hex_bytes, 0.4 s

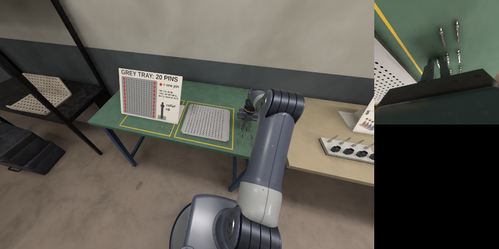R 357 650 527, -4 98 -18, 97 0 -24, 16. Base. Camera 665, 0 77 64, 100 0 0

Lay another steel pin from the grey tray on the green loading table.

7D77D87298288A8756DA0800800800
